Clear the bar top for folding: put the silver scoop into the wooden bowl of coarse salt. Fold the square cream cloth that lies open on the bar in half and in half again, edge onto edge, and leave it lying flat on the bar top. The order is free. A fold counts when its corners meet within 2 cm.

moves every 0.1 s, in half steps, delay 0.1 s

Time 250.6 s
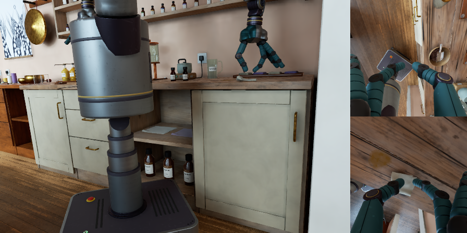C512 R611515612491600501599509494022t500472731i537663708m500523733r463663708e543367555 L361463681500600500561500579022t500527732i537340710m500476734r463336707e436303643

R496512499504510509500t500503501i500501498r500501499
R496512499503508505500t500501502m500502503
R495512497501504504500t500500501i500501499m500499500
R497510497500502502500t500511496i500497503m500482493r500494505
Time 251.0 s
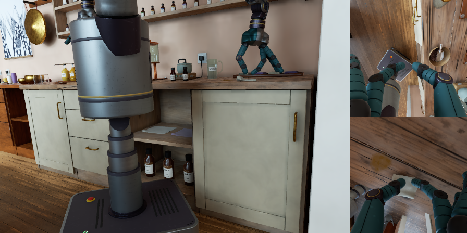C512 R610518612486599503598514488017t500476732i537663706m500521734r463664707e545371554 L361463681500600500561500579022t500527732i537340710m500476734r463336707e436303643

R499510496t500502500i500501500m500499500r500501500
R500510498t500506498i500498503m500493498r500498502
R498510498t500497502i500501499m500508504r500503497
R498506498
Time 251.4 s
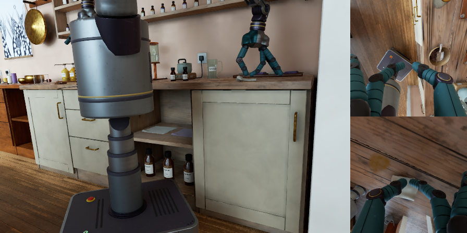C512 R610521612485599503598515488004t500481730i537663708m500513732r463662708e546373554 L361463681500600500561500579022t500527732i537340710m500476734r463336707e436303643

Ri500502498r500502498
hold
R499494496
Rm500501500
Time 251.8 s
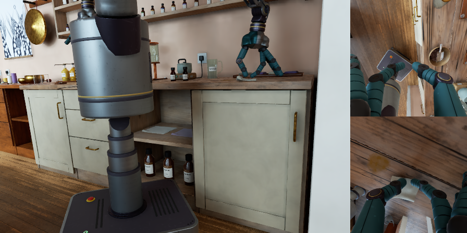C512 R610521612485599504598515488012t500478732i537665706m500519735r463664706e546374555 L361463681500600500561500579022t500527732i537340710m500476734r463336707e436303643

hold
R498500498500500502500
R498506498
R498510498
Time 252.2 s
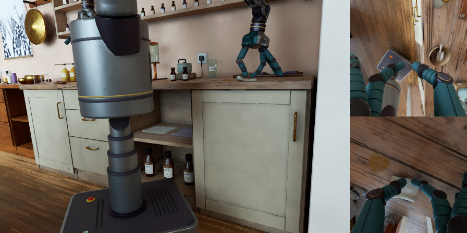C512 R610522612485599504598516488013t500478732i537665706m500520735r463664706e547374554 L361463681500600500561500579022t500527732i537340710m500476734r463336707e436303643

R498508498
R496506499
R496504499
hold
